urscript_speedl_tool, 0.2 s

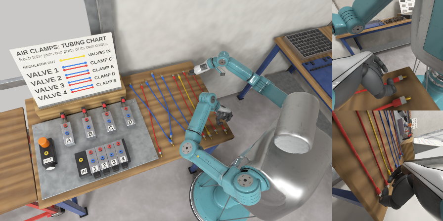R 315 1087 924, -19 87 46, -90 3 -43, 11, tips 17 29 106, 17 66 108, 6 43 74. L 468 1089 568, 21 86 -46, -88 -4 -47, 11, tips 17 -29 107, 18 -66 107, 6 -44 75. Base. Camera 1125, 11 86 50, 99 -12 0

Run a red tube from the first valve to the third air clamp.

speedl(in_tool([-0.003, -0.005, 0.016, 0.02, 0.00, 0.04]), a=5) # right
rq_move(226) # right
set_thumb([0.000, 0.000, 0.000]) # right
set_index([0.000, 0.000, 0.000]) # right
set_middle([0.000, 0.000, 0.000]) # right
speedl(in_tool([0.003, 0.003, 0.019, -0.03, 0.00, 0.06]), a=5) # left
rq_move(224) # left
set_thumb([0.000, 0.000, 0.000]) # left
set_index([0.000, 0.000, 0.000]) # left
set_middle([0.000, 0.000, 0.000]) # left
set_base([0.000, 0.000, 0.00])
